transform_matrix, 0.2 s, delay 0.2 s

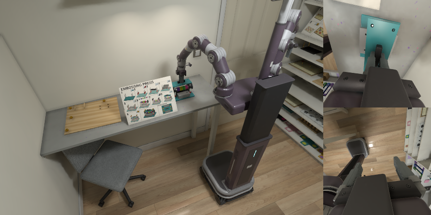R 229 -469 328, 0 -1 -100, 0 -100 1, 94. L 495 301 148, 0 0 -100, 100 -1 0, 15. Base. Camera -841 912 1094, 73 -23 -65, -34 -94 -5
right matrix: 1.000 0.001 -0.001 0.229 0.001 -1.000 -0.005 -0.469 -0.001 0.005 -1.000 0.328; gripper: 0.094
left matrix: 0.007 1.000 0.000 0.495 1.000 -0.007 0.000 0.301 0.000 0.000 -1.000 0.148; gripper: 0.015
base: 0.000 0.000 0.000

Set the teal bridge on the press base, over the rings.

right matrix: 1.000 0.001 -0.001 0.230 0.001 -1.000 -0.005 -0.469 -0.001 0.005 -1.000 0.328
left matrix: 0.007 1.000 0.001 0.495 1.000 -0.007 0.000 0.301 0.000 0.001 -1.000 0.144; gripper: 0.000
